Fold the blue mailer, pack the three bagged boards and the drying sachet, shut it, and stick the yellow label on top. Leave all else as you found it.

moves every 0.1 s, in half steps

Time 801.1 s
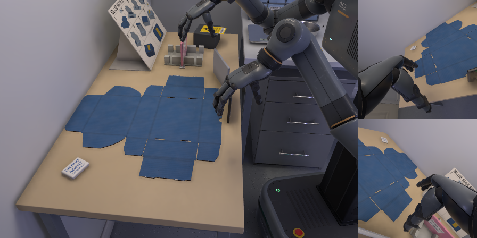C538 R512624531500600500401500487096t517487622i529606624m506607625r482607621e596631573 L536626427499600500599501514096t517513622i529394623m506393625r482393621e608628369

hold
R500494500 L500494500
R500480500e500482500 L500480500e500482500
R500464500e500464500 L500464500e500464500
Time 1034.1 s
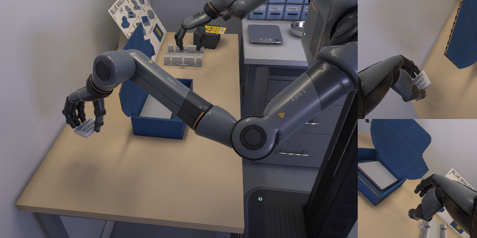C538 R505631525486599499401486496047t517515623i526579625m506579624r485578621e610586580 L433634418487598483585502448044t516484624i526423625m506423625r485429621e537614373

L606496497
L608500496
L610500495
L607502498
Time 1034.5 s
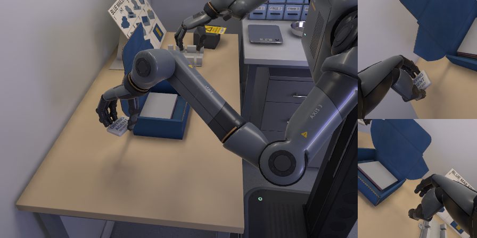C538 R505631525486599499401486496047t517515623i526579625m506579624r485578621e610586580 L459633417487598484585503448044t516484624i526423625m506423625r485429621e552622364

L595502512
L580502533
L554502566
L531502594
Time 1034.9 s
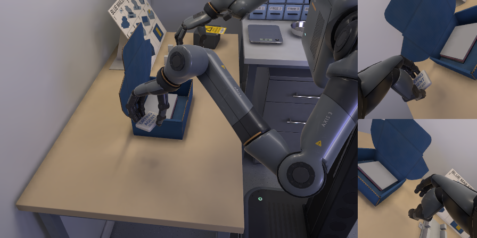C538 R505631525486599499401486496047t517515623i526579625m506579624r485578621e610586580 L476633424487598484585502448044t516484624i526423625m506423625r485429621e559627362

L519500607
L518500609
L519500607
L520500606
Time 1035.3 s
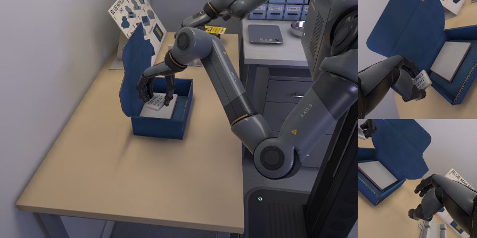C538 R505631525486599499401486496047t517515623i526579625m506579624r485578621e610586580 L480633447488598483585502448044t516484624i526423625m506423625r485429621e550628376

L519500604
L517502603500502500500
L506518588
L495538565e489496536
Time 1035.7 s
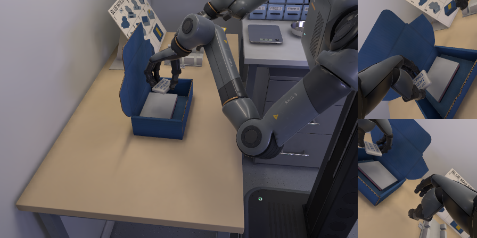C538 R505631525486599499401486496047t517515623i526579625m506579624r485578621e610586580 L483635469488598483585501448044t516484624i526423625m506423625r485429621e544627391

L489560536e501502513
L485576514
L489580505
L493572503
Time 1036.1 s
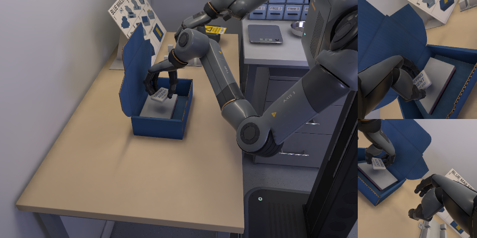C538 R505631525486599499401486496047t517515623i526579625m506579624r485578621e610586580 L480650475488598483585501447044t516484624i526423625m506423625r485429621e546629393

L495556504
L494540501
L497526500
L498514499
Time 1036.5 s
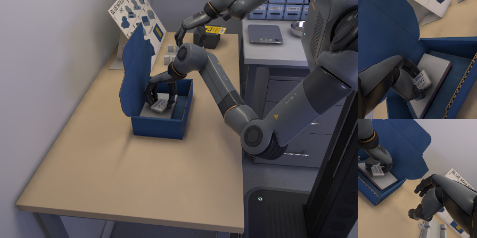C538 R505631525486599499401486496047t517515623i526579625m506579624r485578621e610586580 L479659475488598483585501447044t516484624i526423625m506423625r485429621e548630392

L498506499
hold
hold
hold
Lt500494499i500503499m500502499
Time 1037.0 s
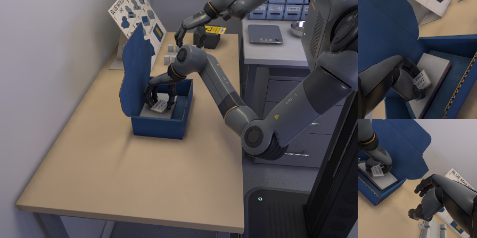C538 R505631525486599499401486496047t517515623i526579625m506579624r485578621e610586580 L479660475488598483585501447044t516484624i526423625m506423625r485429621e548631392

Lt500501500i500501500m500501500
Li500499500m500499500r500499500
Lt500501500i500498500m500498500r500498500
Lt500501500i500497500m500497500r500497500
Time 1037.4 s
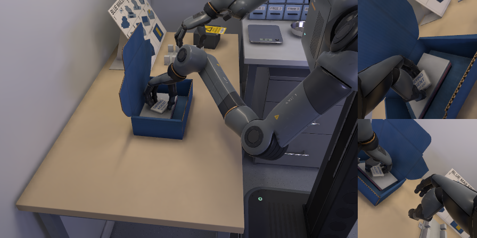C538 R505631525486599499401486496047t517515623i526579625m506579624r485578621e610586580 L479660475488598483585501447049t516486624i526421625m506421625r485427621e548631392

Lt500502500i500497500m500497500r500496500
Lt500507500i501494500m500494500r499489500
Lt501506500r499489500
Li500497500
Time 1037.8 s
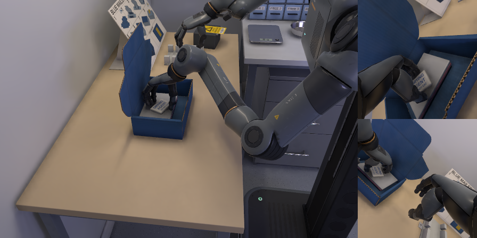C538 R505631525486599499401486496047t517515623i526579625m506579624r485578621e610586580 L479660475488598483585501447060t517492624i527415625m506415625r484416621e548631392

Lt500501500
hold
hold
L500490500
L503472500
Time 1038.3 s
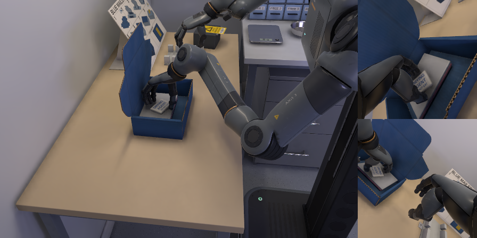C538 R505631525486599499401486496047t517515623i526579625m506579624r485578621e610586580 L479658475488598483585501447061t517492624i527415625m506415625r484415621e548631392

L505450496
L506428495
L506424495
L506436495
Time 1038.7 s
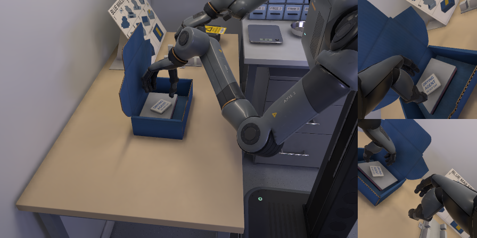C538 R505631525486599499401486496047t517515623i526579625m506579624r485578621e610586580 L481644474488598484585502447061t517492624i527415625m506415625r484415621e545629393

L503458495
L502482497
hold
hold
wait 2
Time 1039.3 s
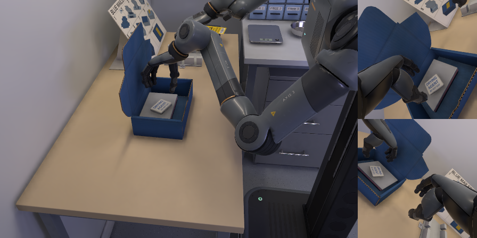C538 R505631525486599499401486496047t517515623i526579625m506579624r485578621e610586580 L481640473488598483585502447061t517492624i527415625m506415625r484415621e544628393

R494492501495496504500 L512500494504496505500t500498500i500503500m500503500r500503500e508504486
R488482503488494506500 L523498485510492510500t500492500i499508500m500509500r501508500
R484472506480490510500 L537498475517488514500t500489500i499512500m500512500r501512500
R478466506473486513500 L549500469520484520500t500489500i499511500m500511500r501511500
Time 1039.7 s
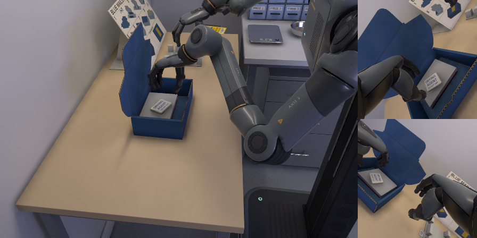C538 R502627525481597487402480492047t517515623i526579625m506579624r485578621e612583580 L487640470480598491588514454043t517484624i526424625m506424625r485424621e549631388

R475462507470484515500 L554500465522482521500t500492500i500505500m500506500r500505500
R473462507470486515500 L556500466522482521500t500497500i500503500m500503500r500503500
R471464509471486516500 L556500466522482521500t500501500i500501500
R474466509471486516500 L552504468522482521500t500497499i500504499m500502499
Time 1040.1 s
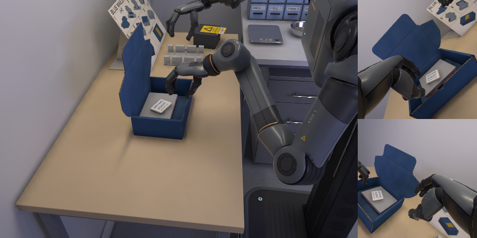C538 R496620526474590466406468487047t517515623i526579625m506579624r485578621e614577581 L497640464467595503589532468034t517479624i526428625m506429625r485429621e566637377

R478468506475488514500 L536510481516486516500t500498500i500501500m500501500
R479474509479490512500 L521518495510492510500e531504481
R479478509480492510500 L510526503508494506500
R481480506483494507500 L500542507505496503500
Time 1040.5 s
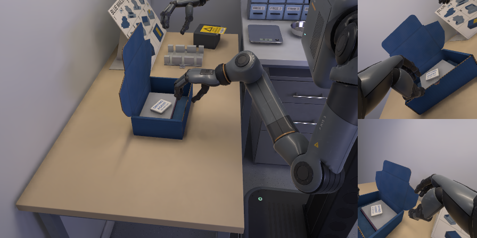C538 R491613527468580450411456486047t517515623i526579625m506579624r485578621e612569581 L502643462459591509588542479031t517477624i526429625m506430625r485429621e575639372

R486482502485492507500e499550502 L493558513
R494488501491494506500e500538500 L494552508
L496536502
L498520499
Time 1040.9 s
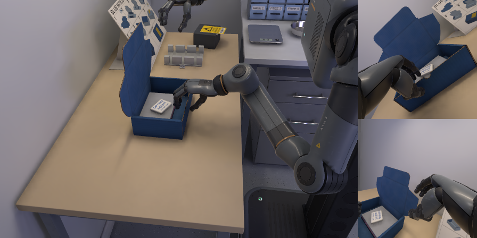C538 R489610527467575443413452486047t517515623i526579625m506579624r485578621e611576581 L501654463458590509588543480031t517477624i526429625m506430625r485429621e577639372

L500508500502500501500
hold
hold
R493496500496498502500 Lt500497500i500503500m500503500r500503500
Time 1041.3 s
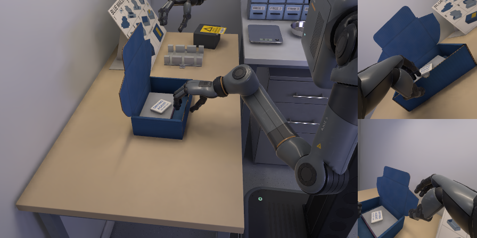C538 R489610527468575443413452486047t517515623i526579625m506579624r485578621e611576581 L501654464458590510588544480031t517477624i526430625m506430625r485429621e577639372

R484494496492496504500 Lt500494500i499505500m500506500r501506500
R471490492485492507500 Li499505500
R465488490481490509500 Lt500495500i499506500m500506500r501506500
R463488490480490510500 L500502500t500495500i499506500m500506500r501506500
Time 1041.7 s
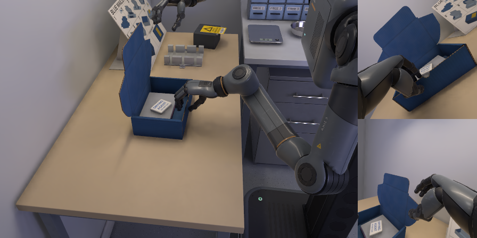C538 R483608525467566432417446487047t517515623i526579625m506579624r485578621e606591579 L501654464458590510588544480018t517471624i525436625m506437625r486436621e577639372

R461486489482490512500 Lt500495500i499506500m500506500r501506500
R462486488480492510500 Lt500495500i499506500m500506500r501506500
R462486488480492510500 Lt500495500i499506500m500506500r501506500
R464488489480490510500 L498502499t500495500i499506500m500506500r501506499
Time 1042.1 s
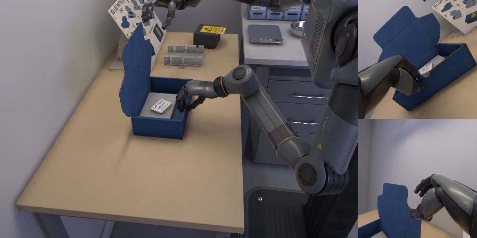C538 R476605523468555423422439489047t517515623i526579625m506579624r485578621e597606572 L501654464458590510588544480006t517466624i524443625m506444625r487443622e578639372

R463488486482490512500 Lt500498499i500504499m500501499r501507499
R466496476486492510500 Lt501491497i500504498m500502498
R470504459489496505500 L500502500t502480492i499510495m500505497r500503499
R478514445493498503500e475512480 Lt504469485i499516492m500508496r500505498
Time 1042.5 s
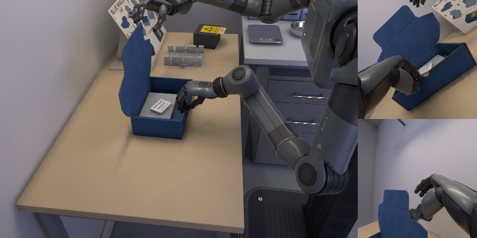C538 R468604515470543415426433492047t517515623i526579625m506579624r485578621e587614564 L501655463458590510588543480000t517462623i524447624m506447624r487447621e578639372

R482518436 Lt505469485r500506497
R485520438502500504500 L500500500i499517492m500508495
R487516446504496508500 L500500500m500509496
R493512465507492517500
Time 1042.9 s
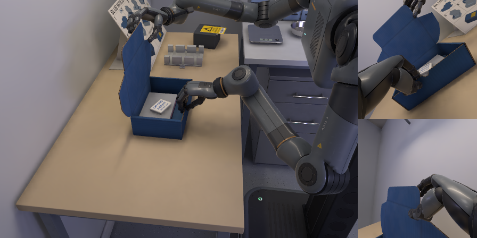C538 R465608502470543415430429489047t517515623i526579625m506579624r485578621e582616560 L501655463458590510588543480000t517461622i524447624m506447624r487447621e578639372

R497506483509488526500 L500502500
R499502494509486531500 L500504500
R500500497511484533500 L500506500
R502500497511484533500 L500512500
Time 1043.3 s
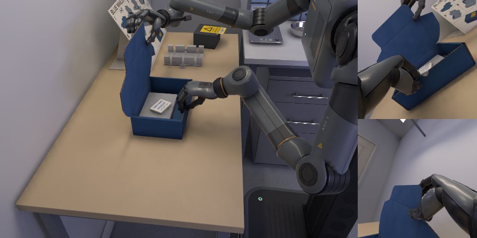C538 R465609501469542415450417476047t517515623i526579625m506579624r485578621e577621552 L501655464457590510588544480000t516461622i524447624m506447624r487447621e578639372

R505502496511484533500 L500520500
R505502496512484531500 L500524500
R505502496512484531500e474490491 L498526499t505473487m500510494
R505504496511484533500
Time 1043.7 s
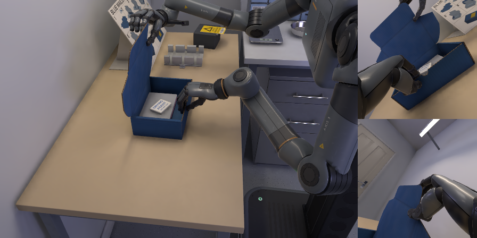C538 R467608500469542415475410464048t519514623i526579625m506579624r485578621e572621548 L501656463457589511587545480000t516459622i524446624m506446624r487446622e578639372

R505506496513482534500t498501500 Lt505473486m500509495r500506497
R505508496514482532500t496501500
R505510496512484531500i500498499
R504512498513484534500t493501500
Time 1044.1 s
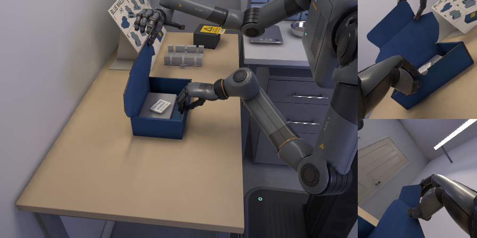C538 R469609499469542415502411455047t521516624i527581625m506579624r485578621e567619546 L501656463457589511587545480000t516457621i524445625m506445625r487445622e578639371

R504516498513484534500t492500500i500496500
R507520497513482534500
R507526497514482532500t492497500
R507538497512484528500t493496500i500495500
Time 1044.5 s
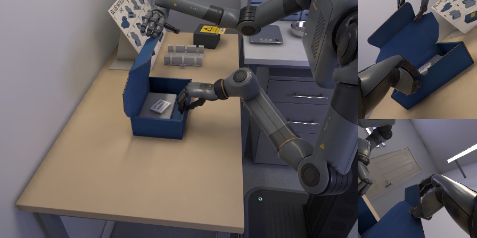C538 R472612499469542415529419449044t516519624i527580625m506579624r485578621e563616544 L501656463457589511587545480000t517457621i524444625m506445625r487445622e578639371

R506550499509488521500t494494499
R499560502i500495499
R494562501t498494500i499494499
R493548503501500498500
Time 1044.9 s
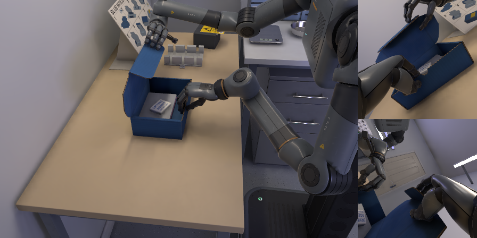C538 R473623498469542414536422449048t513515623i527580624m506579624r485578621e561617541 L501656463457589511587545480000t517457621i524444625m506445625r487445622e578639372

R493530503501500496500t500495500i499493499
hold
Rt501497500m500497500 Lt504475488r500506497
Rt502500500i500497500m500499500r500499500
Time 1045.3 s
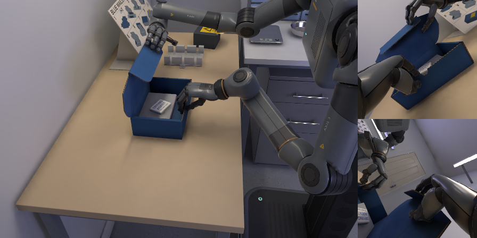C538 R473624498470541414536422450050t514512623i526578624m506580625r484580621e561617540 L501656463457589511587545480000t516457621i524444625m506445625r487445621e578639372

Rt503506500
R493506503t503511499i500496500m500497499
R494488508502502494500t502513499i500494500e505496513
R496468519500504490500t500497500i500500501m500498500r500498500e511494523
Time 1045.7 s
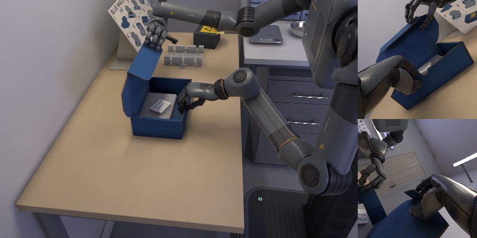C538 R472621499470542414534421449038t517523623i526578625m506578624r484580621e561616541 L501656463457589511587545480000t516457621i524444625m506445625r487445621e578639371

R500454544497506490500t500493501
R504450567499504492500
R508460585500502493500i500499499
R509474590499502494500
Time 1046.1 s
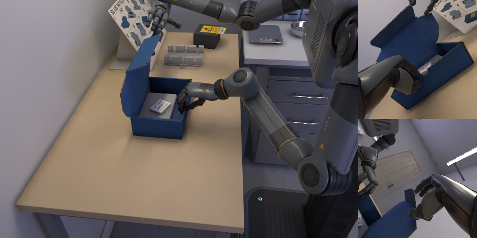C538 R474612512470543415529419449047t517515624i526579625m506579624r485579621e563613548 L501656464457589511587545480000t516457621i524444625m506445625r487445621e578639371

R503490571497506488500
R494502543496510478500
R488512521495512469500
R483518510494512467500
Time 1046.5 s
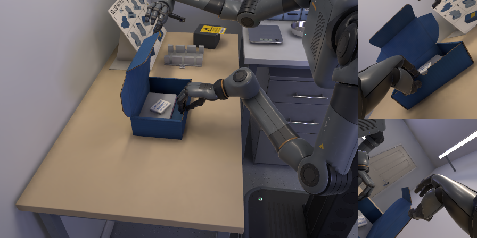C538 R474612523471545416510414450047t517515624i526578624m506579624r485579621e564611551 L501656464457589511587545480000t516457621i524444625m506445625r487445621e578639371

R483520507496514465500e515504510
R483520507496516465500e518504513
R483520507494516467500e516508509
R483520507493514465500e514508508
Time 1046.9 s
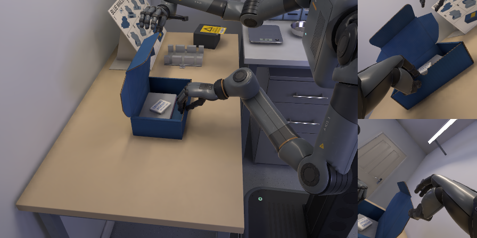C538 R471616524474549417486413453047t517515624i526578624m506579624r485579621e567612553 L501656464457589511587545480000t516457621i524444625m506445625r487445621e578639371

R483522507494514464500e514506508
R483520507496514465500
R484520506494514467500
R484520506494516467500
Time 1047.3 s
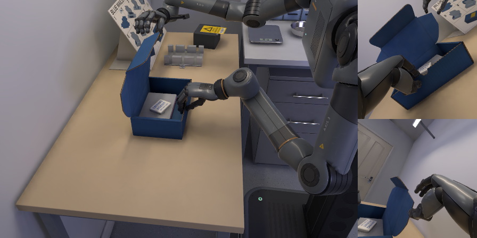C538 R468620526479552417455420461047t517515624i526578624m506579624r485579621e570613555 L501656464457589511587545480000t516457621i524444625m506445625r487445621e578639371

R483520507494516467500
R483520507496514465500
R483520507496514465500
R484522506494514467500
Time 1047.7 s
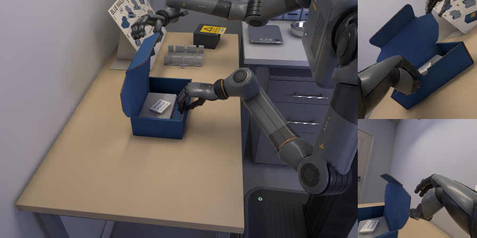C538 R465624527484553417432433470047t517515624i526578624m506579624r485579621e572613556 L501656464457589511587545480000t516457621i524444625m506445625r487445621e578639371

R483522507494516467500
R483522507496516465500e507488515
R483520507496514465500e504484515
R483520507494514467500e501486513
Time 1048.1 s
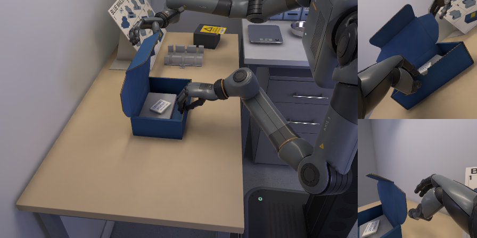C538 R462628529489553416414453481047t517515624i526578624m506579624r485579621e573611559 L501656464457589511587545480000t516457621i524444625m506445625r487445621e578639371

R484522506494514467500
R483520507496514465500
R481520506496514465500
R483522507496514465500
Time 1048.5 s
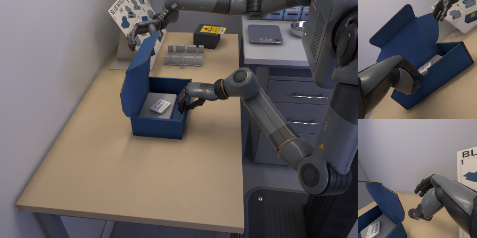C538 R459633530494552415403476492047t517515624i526578624m506579624r485579621e572608561 L501656464457589511587545480000t516457621i524444625m506445625r487445621e578639371

R484522506496514465500
R483520507496514468500
R485518507497512473500
R489512505497510480500
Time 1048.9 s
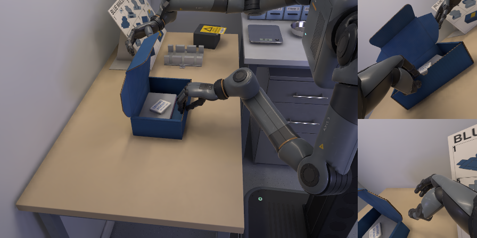C538 R457636531497550414400497501047t517515624i526578624m506579624r485579621e570604561 L501656464457589511587545480000t516457621i524444625m506445625r487445621e578639371

R493508503
hold
R497502500501500498500
R497502500
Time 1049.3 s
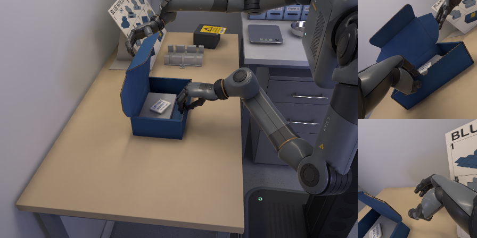C538 R456636532498550413400501504047t517515624i526578624m506579624r485579621e570604561 L501656464457589511587545480000t516457621i524444625m506445625r487445621e578639371

hold
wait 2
R496504499
R494506498
hold
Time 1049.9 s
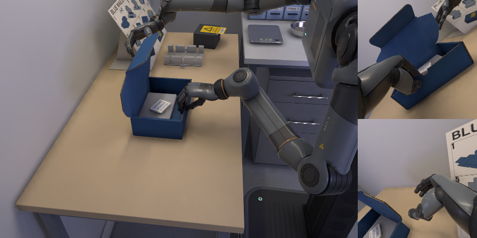C538 R456637531498550413400501503047t517515624i526578624m506579624r485579621e569604561 L501656464457589511587545480000t516457621i524444625m506445625r487445621e578639371

hold
R496502502
hold
R495506494
R491512479500498503500
R488518462
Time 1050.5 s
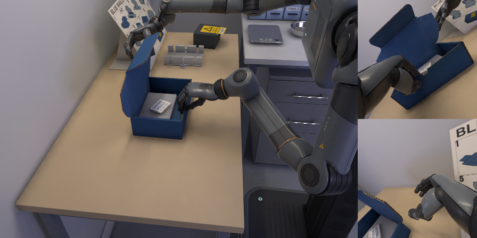C538 R455638529498550414400500503047t517515624i526578624m506579624r485579621e569605560 L501656464457589511587545480000t516457621i524444625m506445625r487445621e578639371

R486524448499498504500e492510487
R497526446e503512492
R517520463500500503500
R537512480
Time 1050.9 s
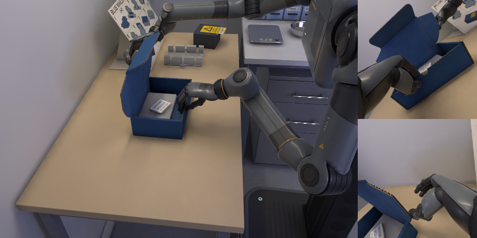C538 R457642519497550414400497502047t517515624i526578624m506579624r485579621e570607559 L501656464457590511587545480000t516457621i524444625m506445625r487445621e578639371

R548504488
R548500488
R544498487
R534494483t500494500
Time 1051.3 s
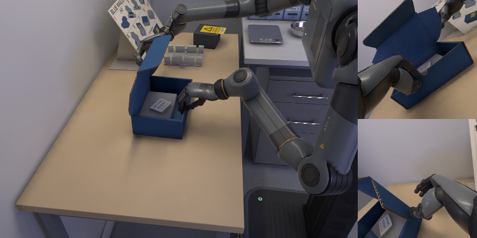C538 R467642516496551414400497503041t517521623i526578624m506579624r485579621e580608565 L502656464457590511587545480000t516457621i524444625m506445625r487445621e579639371

R525492476498504499500t500492500
R510492465498506499500t500491500
R495492455498506499500t500491500e497484508
R483494451500506500500t501493501
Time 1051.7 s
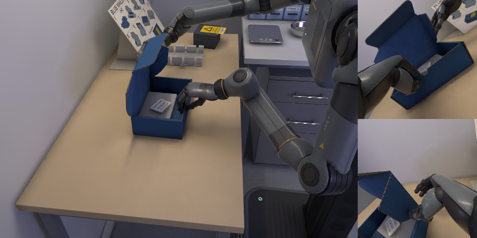C538 R468639509493550414400497507048t515514623i526578624m506579624r485579621e583606568 L501656464457589511587545480000t516457621i524444625m506445625r487445621e578639371

R476496451500506500500
R477498456498506499500
R482500467t502500500
R486500478500504500500t503502500
